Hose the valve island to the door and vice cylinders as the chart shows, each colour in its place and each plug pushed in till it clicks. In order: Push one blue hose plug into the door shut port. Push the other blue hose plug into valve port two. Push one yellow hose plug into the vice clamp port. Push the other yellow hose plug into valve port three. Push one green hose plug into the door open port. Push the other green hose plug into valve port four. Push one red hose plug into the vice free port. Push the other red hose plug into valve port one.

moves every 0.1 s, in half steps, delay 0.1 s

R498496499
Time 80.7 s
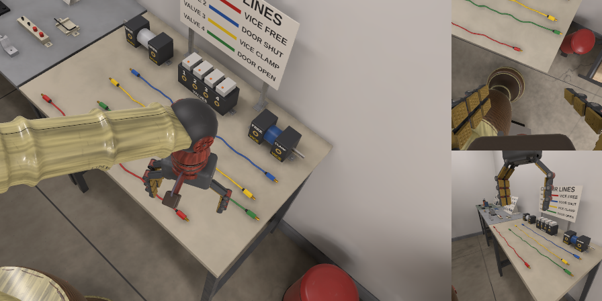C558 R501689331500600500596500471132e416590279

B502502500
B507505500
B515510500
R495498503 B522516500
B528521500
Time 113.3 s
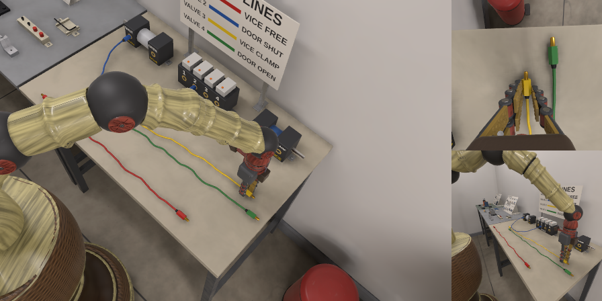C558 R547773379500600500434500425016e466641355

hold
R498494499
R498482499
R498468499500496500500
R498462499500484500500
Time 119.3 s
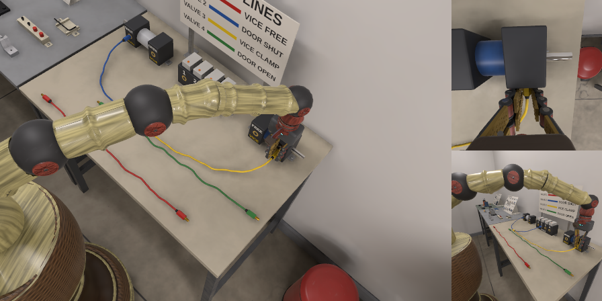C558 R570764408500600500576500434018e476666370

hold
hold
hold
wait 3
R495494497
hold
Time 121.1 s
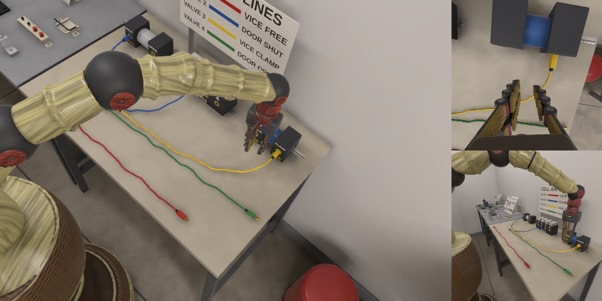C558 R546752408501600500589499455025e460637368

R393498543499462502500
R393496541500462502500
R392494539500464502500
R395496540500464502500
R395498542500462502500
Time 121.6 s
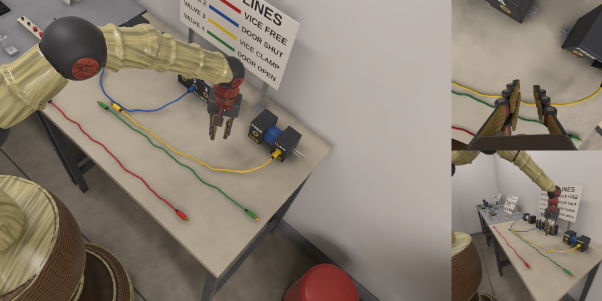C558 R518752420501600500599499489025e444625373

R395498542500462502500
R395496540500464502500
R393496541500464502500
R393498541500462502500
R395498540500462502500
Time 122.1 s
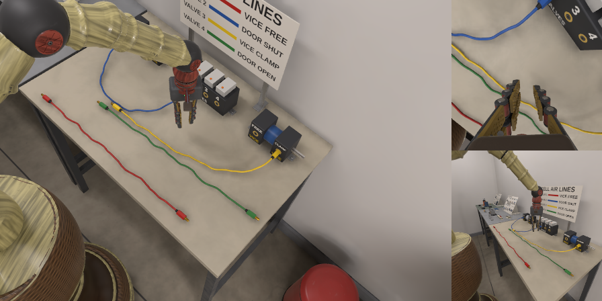C558 R492752431500600500598500521025e432619376

R395498540500462502500
R395496542500464502500
R395496542500464502500
R395498540500462502500
R395500540500462502500
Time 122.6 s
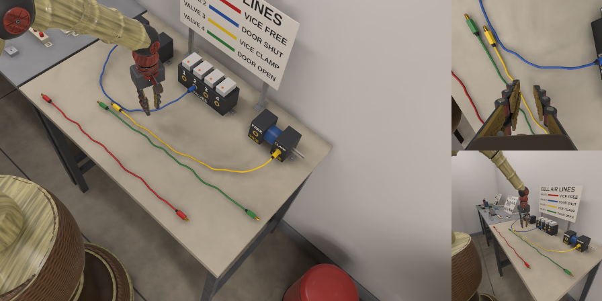C558 R464753442500600499585500553025e418614380

R396504540502464501500
R404512536502466501500
R417518531500470502500
R439518521500480502500
R462514511
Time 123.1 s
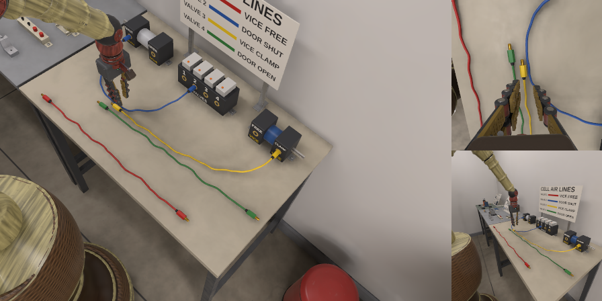C558 R439756452501600499564500577025e406613385

R482506502500498502500
R496500499
hold
hold
hold
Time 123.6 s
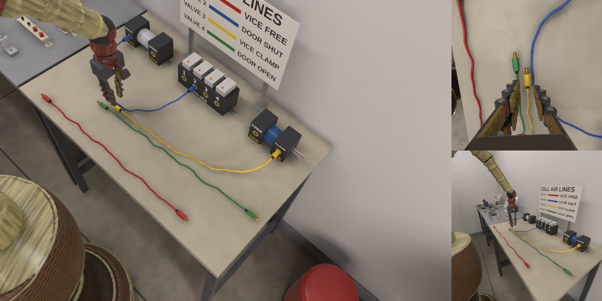C558 R436758453500600499563500578025e404614387

hold
R501498498
R504498499
hold
Re505496511
hold
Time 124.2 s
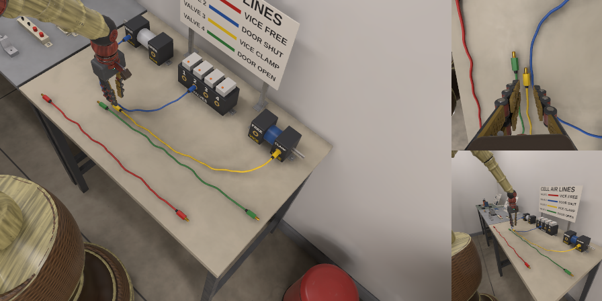C558 R436758453500600500563500578025e405614387

hold
R499516496
R501534496
R501548496
R501548498
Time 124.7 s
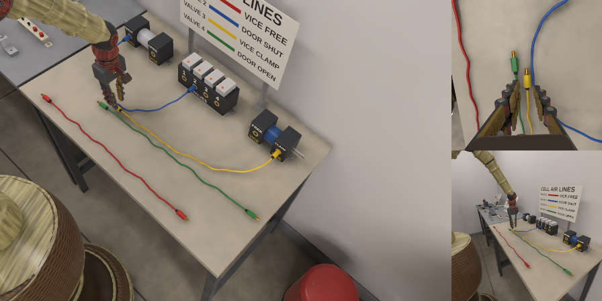C558 R436763453500600499563501578025e406616389

R499542494
R499526496502500500500
R499510496
hold
hold
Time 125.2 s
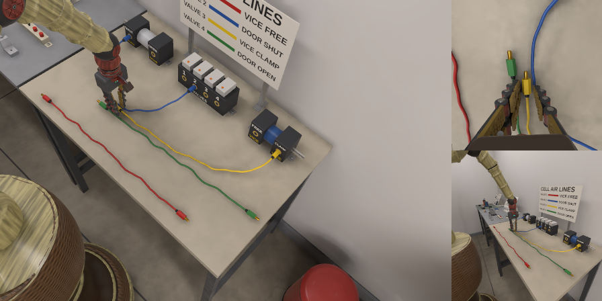C558 R436771453500600500563500578025e408621394

hold
hold
R500500498
R500502498
hold
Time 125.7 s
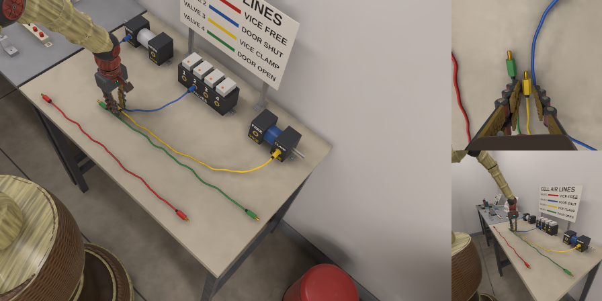C558 R436772453500600500563500578025e408621394

hold
hold
R500500498500500500475
hold
hold
hold
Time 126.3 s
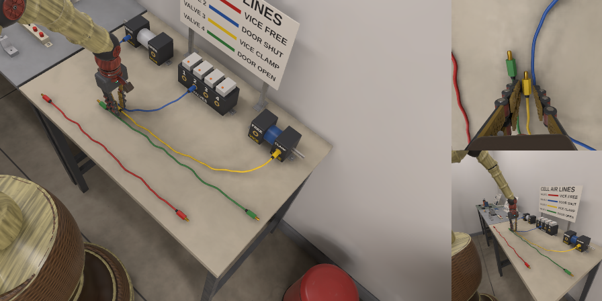C558 R436772453499600500563501578025e408621394

hold
hold
hold
hold
hold
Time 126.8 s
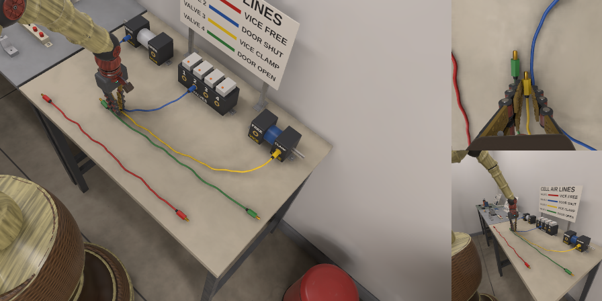C558 R436772453499600500563501578016e408621394

hold
R500494498
R500480498
R503462497502506500500
R508446498500522500500
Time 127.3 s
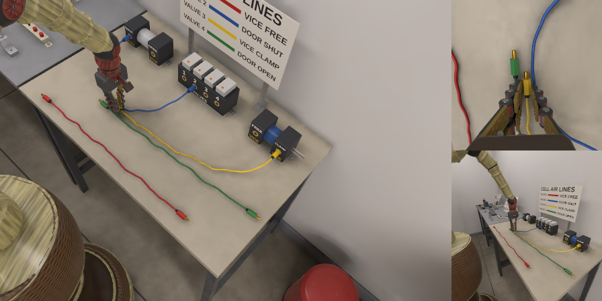C558 R436771453500600500563500578016e408620393

R518440498500534500500
R533446498500538500500
R545460497498540500500
R555474499498540500500
R560486500500538500500
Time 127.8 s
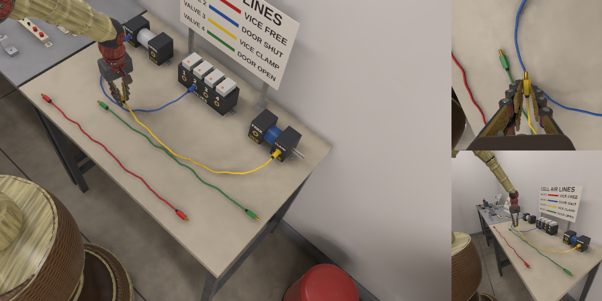C558 R444757452499600500584501553016e410615387

R561494497500538498500
R561498495500538498500
R561496497500538498500
R561496497500538498500
R561496497500538498500
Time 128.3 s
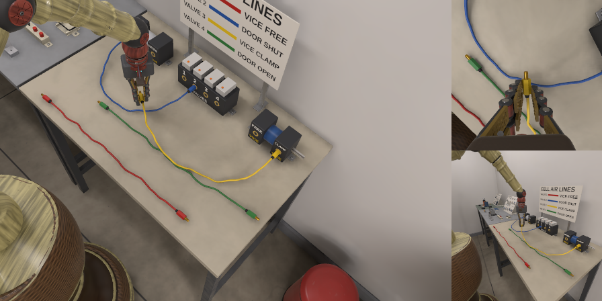C558 R459756452499600500597501524016e416617387

R559498498502540500500
R561498497502540500500
R561498495500538498500
R561496497500538498500
R559498498500538498500
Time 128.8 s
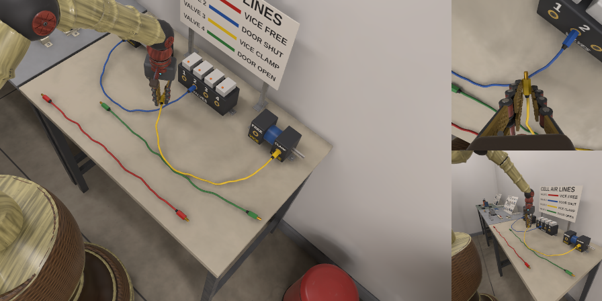C558 R478757452499600500599501483016e427623388

R558500500500538498500
R558504502500538498500
R555512505500538500500
R553518508500538500500
R551520514501538498500
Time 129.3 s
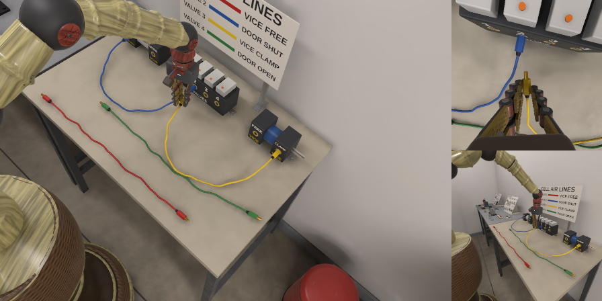C558 R495759453499600499586501449016e437631391

R543516523501532498500
R530508521501518498500
R519502518500508498500
R508496508
hold
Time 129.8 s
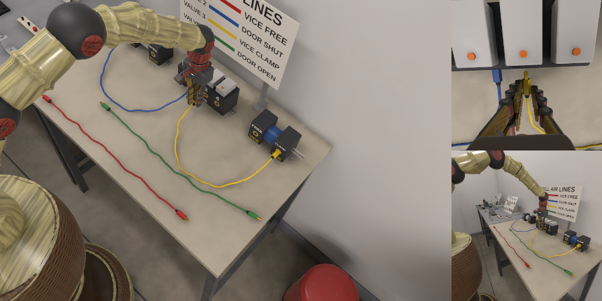C558 R504763458499600500575500433016e441638394

hold
R497496497502500500500
hold
hold
hold
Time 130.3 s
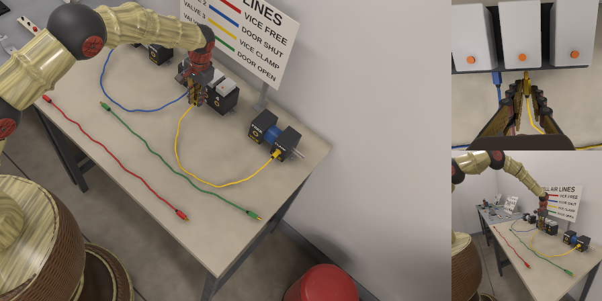C558 R504763458500600500574500433016e441638394

hold
R496494499
R494494499
hold
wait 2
R503496503
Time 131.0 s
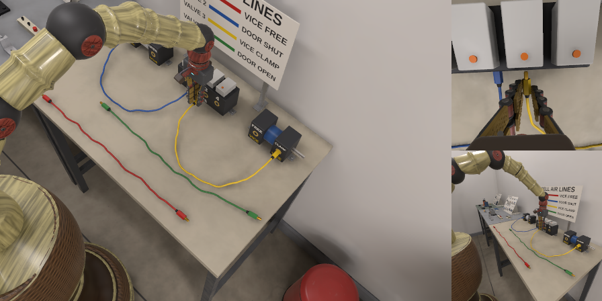C558 R504763458500600500574500433016e441638394

R508496506
R508498508
R506498507
R504496507
R504494507
